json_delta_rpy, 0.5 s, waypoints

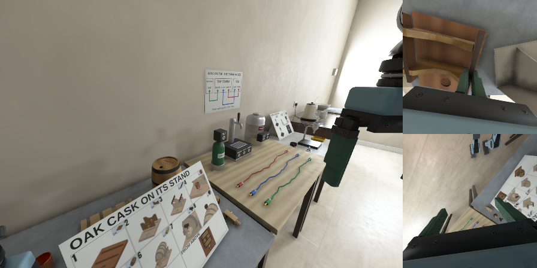R 355 -247 438, 0 0 -100, 0 100 0, 110. L 317 363 145, -1 0 -100, 42 -91 -1, 9. Base. Camera 182 0 565, 94 0 -34, 0 -100 0

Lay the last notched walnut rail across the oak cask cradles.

{"right": {"position": {"x": -0.1, "y": 0.1, "z": 0.0}}, "left": {"position": {"x": -0.9, "y": -1.0, "z": -7.8}, "rotation": {"roll": -3.4, "pitch": -2.2, "yaw": 0.1}, "grip": 0.00}, "base": {"forward": 0.1, "left": -0.1, "turn_left": 0.0}}
